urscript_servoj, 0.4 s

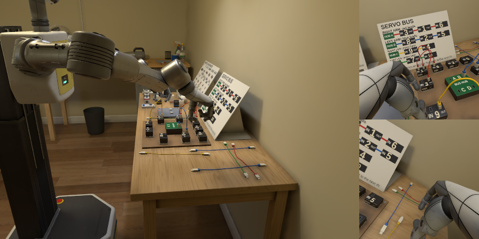R joints 78 69 -90 114 50 -51 84, 689 -238 928, -1 13 -99, 100 -2 -1, 13, tips 16 30 122, 18 72 124, 7 47 80, -11 44 71. L joints 37 69 -57 134 30 -59 95, 560 195 884, 3 -41 -91, -100 -9 1, 13, tips 16 -30 122, 18 -72 124, 7 -47 78, -11 -43 69. Torso joints 678. Base. Camera 488 -1171 1285, 12 93 -35, 99 -12 1
servoj([1.3589, 1.2030, -1.5693, 1.9851, 0.8714, -0.8882, 1.4636]) # right
rq_move(224) # right
set_thumb([0.016, 0.030, 0.122]) # right
set_index([0.018, 0.072, 0.124]) # right
set_middle([0.007, 0.047, 0.080]) # right
set_ring([-0.011, 0.044, 0.071]) # right
servoj([0.6490, 1.2019, -0.9949, 2.3408, 0.5299, -1.0241, 1.6618]) # left
rq_move(223) # left
set_thumb([0.016, -0.030, 0.122]) # left
set_index([0.018, -0.072, 0.124]) # left
set_middle([0.007, -0.047, 0.078]) # left
set_ring([-0.011, -0.043, 0.069]) # left
set_torso([0.678])
set_base([0.000, 0.000, 0.0000])

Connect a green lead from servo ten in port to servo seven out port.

servoj([1.3166, 1.1719, -1.6035, 1.7140, 0.9506, -0.7345, 1.2319]) # right
rq_move(225) # right
set_thumb([0.016, 0.031, 0.122]) # right
set_index([0.018, 0.071, 0.123]) # right
set_middle([0.006, 0.047, 0.079]) # right
servoj([0.8281, 1.2924, -0.9434, 2.3621, 0.7969, -1.0377, 1.5995]) # left
rq_move(219) # left
set_thumb([0.016, -0.029, 0.122]) # left
set_index([0.018, -0.073, 0.124]) # left
set_middle([0.007, -0.047, 0.079]) # left
set_ring([-0.011, -0.044, 0.071]) # left
set_base([0.000, 0.000, -0.0001])
